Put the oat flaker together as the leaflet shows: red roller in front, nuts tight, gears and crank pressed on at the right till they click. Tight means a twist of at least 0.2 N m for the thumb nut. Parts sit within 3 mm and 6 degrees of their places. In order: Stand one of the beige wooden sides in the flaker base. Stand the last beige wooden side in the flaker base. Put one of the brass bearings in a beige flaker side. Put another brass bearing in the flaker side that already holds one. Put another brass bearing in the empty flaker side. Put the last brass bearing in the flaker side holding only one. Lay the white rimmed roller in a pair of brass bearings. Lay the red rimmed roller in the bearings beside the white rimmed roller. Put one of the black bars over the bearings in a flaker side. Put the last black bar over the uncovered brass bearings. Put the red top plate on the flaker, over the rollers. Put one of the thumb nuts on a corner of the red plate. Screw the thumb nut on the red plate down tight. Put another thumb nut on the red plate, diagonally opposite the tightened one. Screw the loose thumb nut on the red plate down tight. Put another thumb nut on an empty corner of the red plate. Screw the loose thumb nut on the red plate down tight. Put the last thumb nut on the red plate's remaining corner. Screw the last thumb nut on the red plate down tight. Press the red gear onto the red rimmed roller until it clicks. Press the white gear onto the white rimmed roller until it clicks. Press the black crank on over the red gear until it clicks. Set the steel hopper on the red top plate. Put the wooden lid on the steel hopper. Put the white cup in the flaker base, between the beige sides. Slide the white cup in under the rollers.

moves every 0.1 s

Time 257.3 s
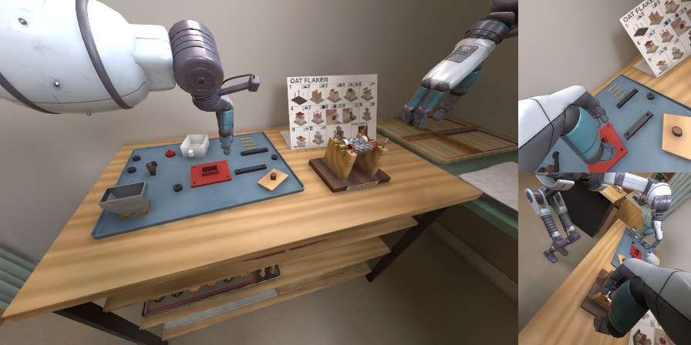C539 R615549367517598508405519476045t522525653i529590655m506591654e659529275 L476569369500600500512500401044t522476653i529411655m506412654e373511291

R509500506496516505500 L513508507500496500500i500505500
R508500505497515504500 L512508506500496500500t500496500e515498511
R506500503498510503500 L507506504500497500500t499496500
Li500503500m500501500
L500500500t500492498i500506498m500503499
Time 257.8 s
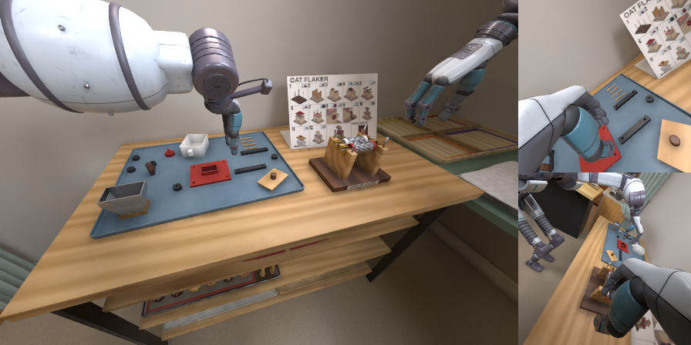C539 R618548368512599501401512493045t522525653i529590655m506591654e659529274 L480571371500600500516500401035t521471653i529416655m506415654e379510295

Lt500499500i501500500m500501500
Lm500499500
L500500500t500502501i500496501
R501501500
hold
hold
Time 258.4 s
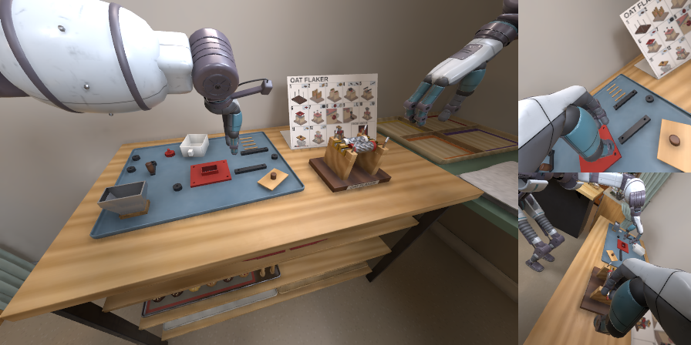C539 R618548368513599501401513492045t522525653i529590655m506591654e660529274 L480571371500600500516500401034t521469653i530415655m506415654e379510295

hold
R503501502501507501500 L505504503500498500500
R506501504502514502500 L510508505500497500500
R509502504502518503500 L513510506500496500500
R508502504502518503500e508502484 L513510506500496500500
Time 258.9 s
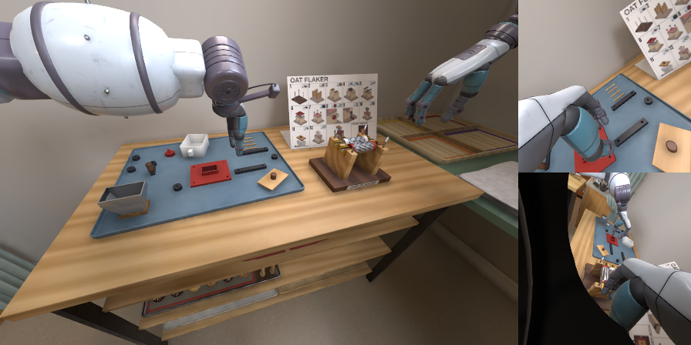C539 R620549370510599501401510512045t522525653i529590655m506591654e662530270 L484574373500600500521500402034t521469653i529415655m506415654e382511298

R507503503502518503500 L512511506500496500500
R507502504502517503500 L511511505500495500500
R508504503502517503500 L512511506501495500500e516499510
R508505503502517503500 L512511506501496500500
R508506503502518503500 L510509505500497500500
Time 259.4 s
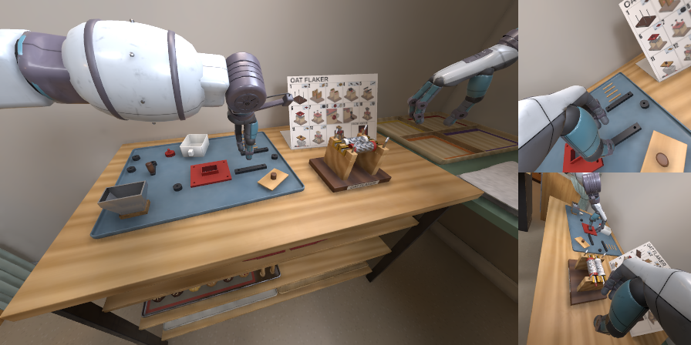C539 R624551372505600501410505543045t522525653i529590655m506591654e666532262 L490580376500600500528500404034t521469653i529415655m506415654e390512304

R508505504502518503500 L507509503500497500500
R507505504502517503500 L505507502
R506507503503517503500 L504505501500498500500
R507508503503517503500 L502502501
R508508503502518503500
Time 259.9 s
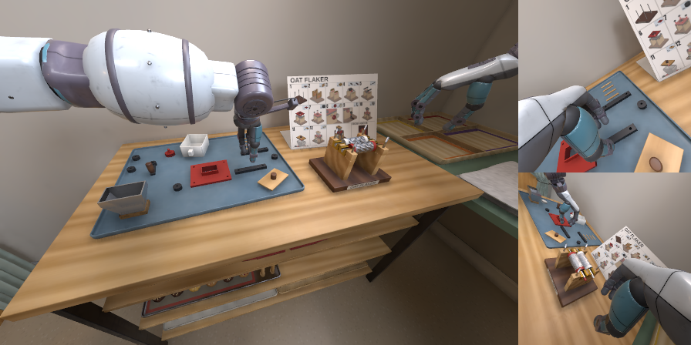C539 R627554374500600503428498570045t522525653i529590655m506591654e669536254 L492583377500600500532500405034t521469653i529415655m506415654e394514306

R507509503502518503500 L500500500
R505509503502517503500
R506509503502517503500
R506509503502517503500
R506510502502517503500
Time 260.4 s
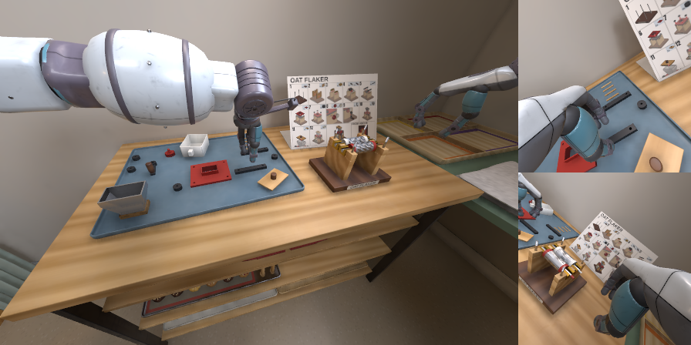C539 R631559376496600506454493589045t522525653i529590655m506591654e671539246 L492583377500600500532500405034t521469653i529415655m506415654e394514306

R506510502502517503500
R504509502502515502500
R503507502502513502500
R502505502501509501500
R501503502501506501500
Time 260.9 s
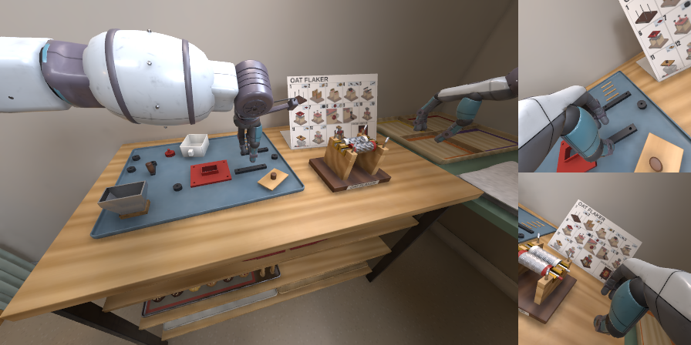C539 R632563377494599509476490597045t522525653i529590655m506591654e673540241 L492583377500600500532500405034t521469653i529415655m506415654e394514306

hold
R500501500
hold
R500500500
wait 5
R499500500
hold
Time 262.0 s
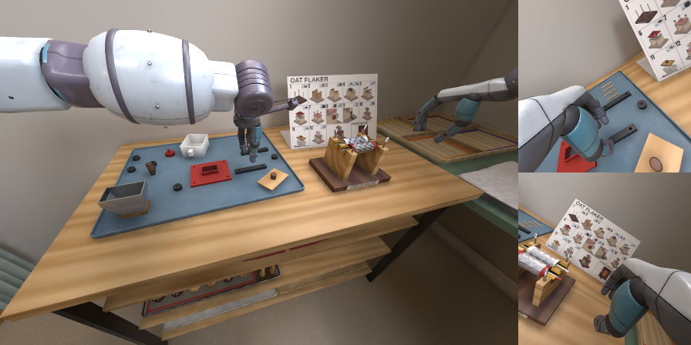C539 R632563377494599510478489597045t522525653i529590655m506591654e673540241 L492583377500600500532500405034t521469653i529415655m506415654e394514306

hold
hold
L500502500
L500505501
L501509502
L501512503501500501500
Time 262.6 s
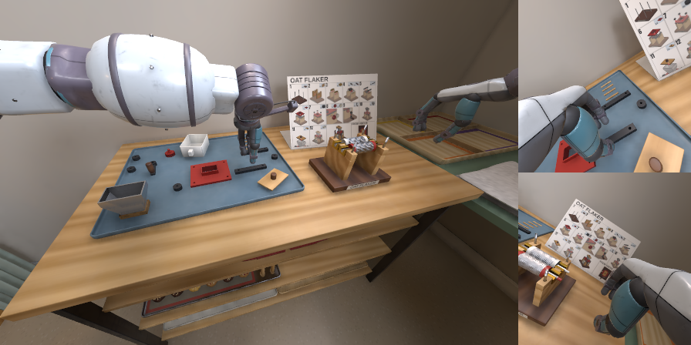C539 R632563377494599510478489597045t522525653i529590655m506591654e673540241 L492585377500600500532500405034t521469653i529415655m506415654e394515307

L501517503
L501520503501500500500
L501519503e502508503
L500514502501500500500
L499510501
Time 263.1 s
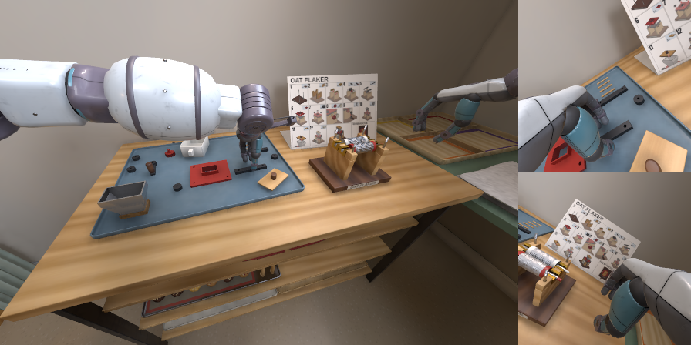C539 R632563377494599510478489597045t522525653i529590655m506591654e673540241 L493594379500600501532501405034t521469653i529415655m506415654e396519308

L499508500
L499504501
hold
hold
hold
L500501500
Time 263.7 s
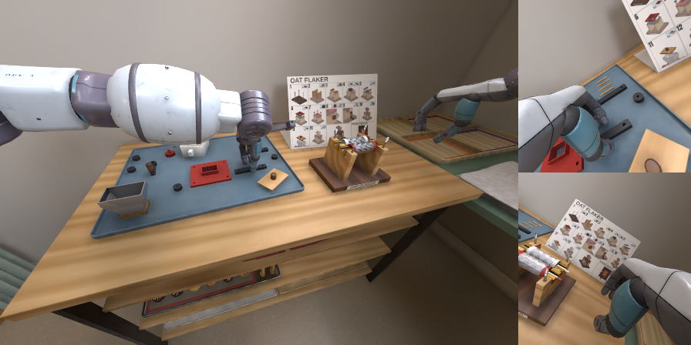C539 R632563377494599510478489597045t522525653i529590655m506591654e673540241 L492596379500600502532502405034t521469653i529415655m506415654e395521309

L500502500
L499503500
L500503500
L500502499
L500502499
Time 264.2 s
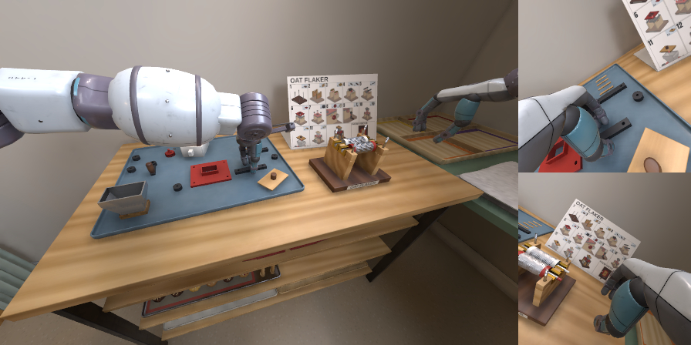C539 R632563377494599510478489597045t522525653i529590655m506591654e673540241 L492597379500600502532502405034t521469653i529415655m506415654e395522309

L499503500
L499504500
L500503500
L500502499
L500502499
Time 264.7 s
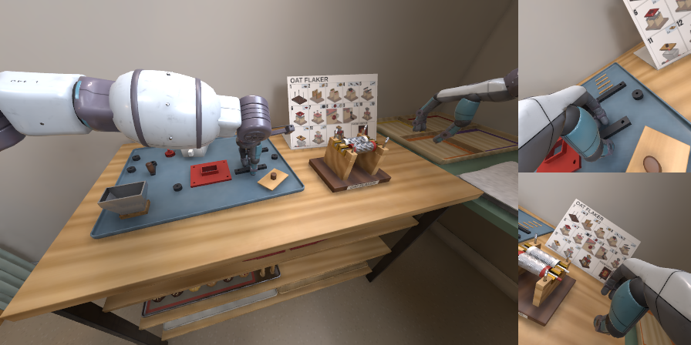C539 R632563377494599510478489597045t522525653i529590655m506591654e673540241 L492598379500600502532502405034t522469653i529415655m506415654e395523309

L500503500
L500500500
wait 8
L500501500
hold
hold
Lt500497500i500503500m500502500
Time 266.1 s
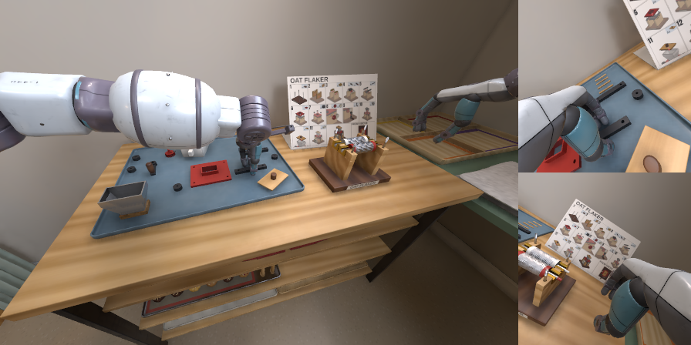C539 R632563377494599510478489597045t522525653i529590655m506591654e673540241 L492598379500600502532502405034t521469653i529415655m506415654e395523309

Lt500494500i500505500m500505500
Li500505500
Lt500494500i500506500m500505500
Lt500495500i500506500m500505500
Lt500495500i500506500m500505500
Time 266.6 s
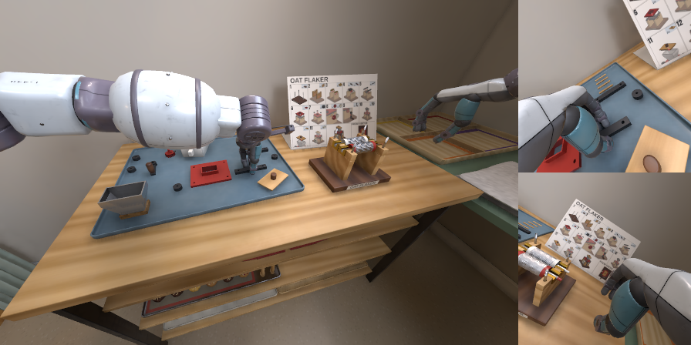C539 R632563377494599510478489597045t522525653i529590655m506591654e673540241 L492598378500600501532501405019t521462654i529424655m506422654e395523309

Lt500494500i500506500m500505500
Lt500494500i500506500m500505500
Lt500499499i500501499m500502500
Lt500493498i500504498m500501499
Lt501488496i500507497m500502498
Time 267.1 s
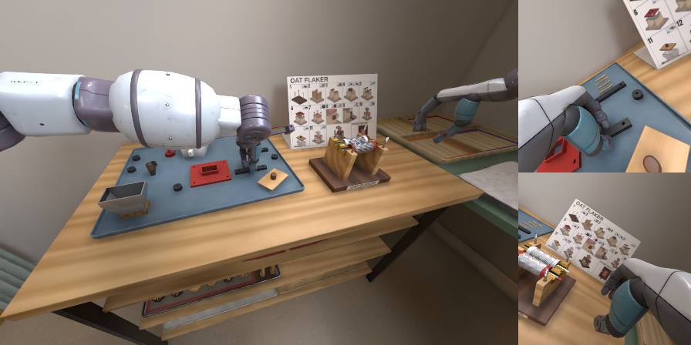C539 R632563377494599510478489597045t522525653i529590655m506591654e673540241 L492598378500600501532501405015t521461654i530427655m506425654e395523309

Lt501482495i500510497m500503498
Lt501484495m500504498
hold
hold
L500500501
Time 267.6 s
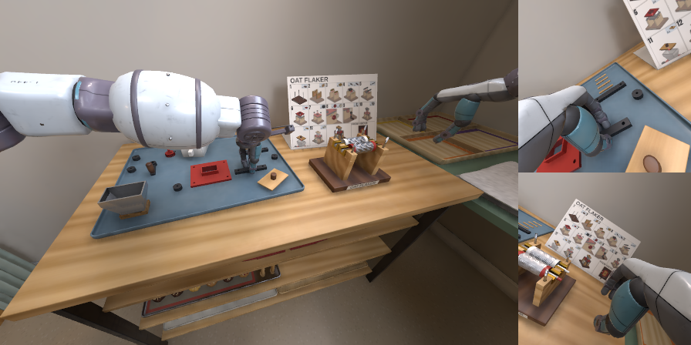C539 R632563377494599510478489597045t522525653i529590655m506591654e673540241 L492598378500600501532502405013t521460653i530427655m506425654e395523309

L500499501
L500497500
L501494500
L501491500
L501490500
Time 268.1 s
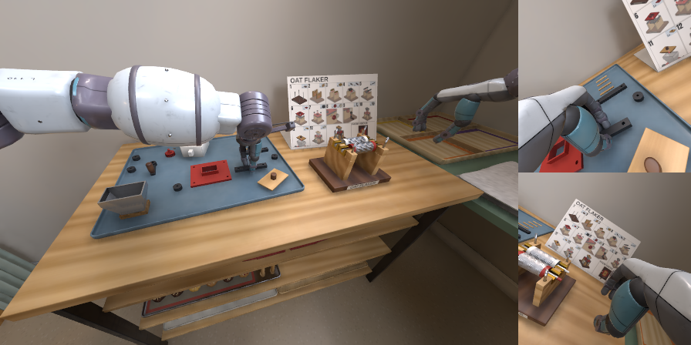C539 R632563377494599510478489597045t522525653i529590655m506591654e673540241 L492596379500600502532502405013t521459653i530427655m506425654e395522309

L500490500
L500490500
L500491500
L500493500
L500496500
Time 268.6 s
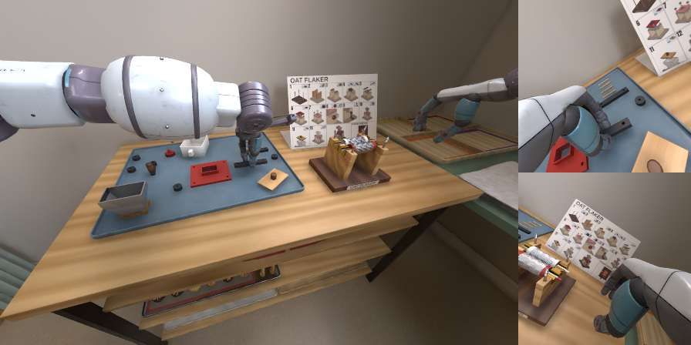C539 R632563377494599510478489597045t522525653i529590655m506591654e673540241 L492591379500600502532502405013t521459653i530427655m506425654e395520308

L500497500
hold
hold
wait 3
L502496501500501500500e502496500
L504491501500502500500
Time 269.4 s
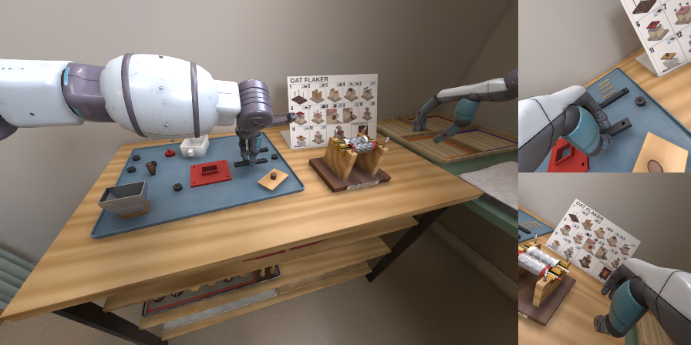C539 R632563377494599510478489597045t522525653i529590655m506591654e673540241 L492590379500600502531502405013t521459653i530427655m506425654e395519308

L507483501500504500500
L510477501500506500500e504488499
L514471501500507500500
L517469501500508500500
L519472502500509500500e507488500
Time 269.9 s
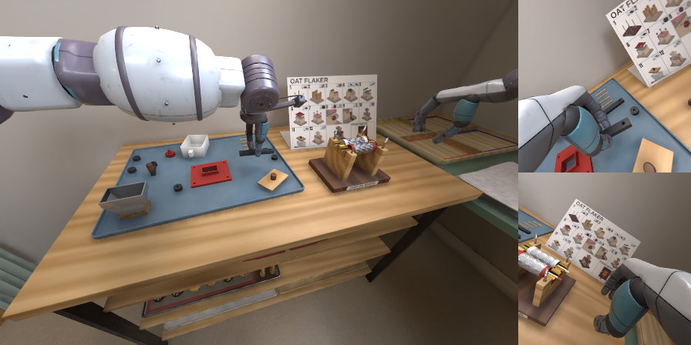C539 R632564377494599510478489597045t522525653i529590655m506591654e673541241 L498579379499600502521502402013t521459653i530427655m506425654e397514308

L519475502500511500500
L519478501500513500500
L519479500500514499500
L520481501500514499500t502486496i499511496e506494501
L521482501500514499500
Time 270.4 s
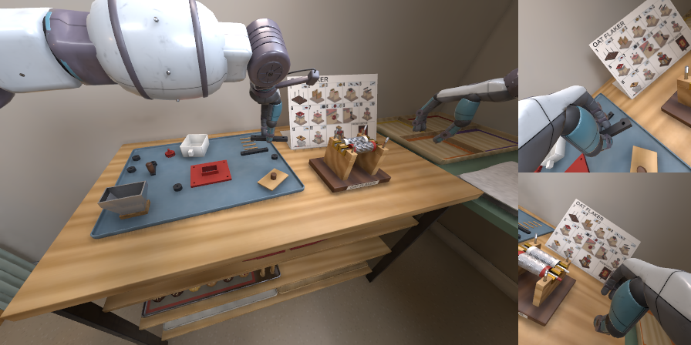C539 R632563377494599510478489597045t522525653i529590655m506591654e673540241 L509567380500600501498501400013t521459653i530427655m506425654e401510308

L523483502500514500500
L523486500499514500500
L524486500500514499500
L524487500500515499500e511498504
L526488500500515500500
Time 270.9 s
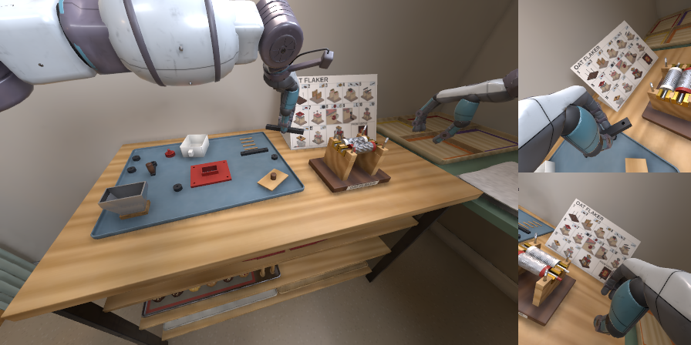C539 R632564377494599510478489597045t522525653i529590655m506591654e673540241 L521559380500600501472501404013t521460653i529427655m506425654e406509310

L527490500500514500500
L527494501499514499500
L527495501499514499500
L527496501500514499500e517505507
L528498499501514499500
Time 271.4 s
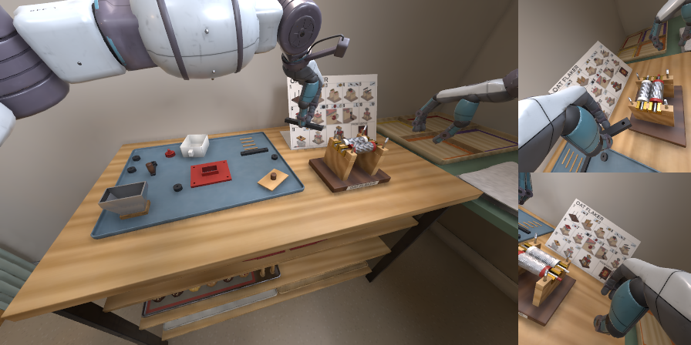C539 R632564377494599510478489597045t522525653i529590655m506591654e673540241 L536555380500600500448500415013t521460653i529427655m506425654e415511314

L530498498501514499500
L532499498502514499500
L535501499502513498500e524507508
L537502499502513498500
L538500498502513498500
